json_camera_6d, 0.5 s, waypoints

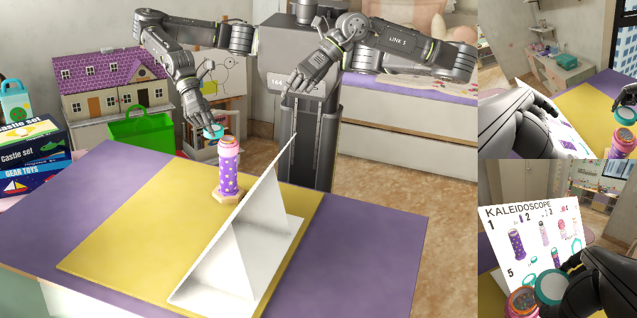R -71 -88 1359, 49 75 43, -4 52 -85, 30, tips 13 16 104, 13 79 106, 5 38 53, -9 36 47, -18 35 43. L 130 -174 1220, -41 59 70, 57 -43 70, 38, tips 12 -5 104, 13 -74 105, 5 -37 62, -9 -34 55, -19 -33 49. Base. Camera 868, 0 -86 -52
{"right": {"position": [-0.071, -0.088, 1.359], "rotation": [0.868, -0.405, -0.287, -0.040, 0.519, -0.854], "gripper": 0.030, "thumb": [0.013, 0.016, 0.104], "index": [0.013, 0.079, 0.106], "middle": [0.005, 0.038, 0.053], "ring": [-0.009, 0.036, 0.047], "little": [-0.018, 0.035, 0.043]}, "left": {"position": [0.130, -0.174, 1.220], "rotation": [-0.714, -0.682, 0.158, 0.569, -0.433, 0.699], "gripper": 0.038, "thumb": [0.012, -0.005, 0.104], "index": [0.013, -0.074, 0.105], "middle": [0.005, -0.037, 0.062], "ring": [-0.009, -0.034, 0.055], "little": [-0.019, -0.033, 0.049]}, "base": [0.000, 0.000, 0.000]}

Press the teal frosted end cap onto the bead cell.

{"right": {"position": [-0.032, -0.086, 1.375], "rotation": [0.869, -0.414, -0.273, -0.024, 0.514, -0.857], "gripper": 0.015, "thumb": [0.013, 0.033, 0.101], "index": [0.014, 0.062, 0.106], "middle": [0.005, 0.038, 0.053], "ring": [-0.009, 0.036, 0.046], "little": [-0.018, 0.034, 0.043]}, "left": {"position": [0.130, -0.174, 1.220], "rotation": [-0.708, -0.687, 0.161, 0.569, -0.421, 0.706], "gripper": 0.038, "thumb": [0.013, -0.004, 0.105], "index": [0.013, -0.075, 0.105], "middle": [0.005, -0.037, 0.062], "ring": [-0.009, -0.034, 0.056], "little": [-0.018, -0.033, 0.049]}, "base": [0.000, 0.000, 0.000]}
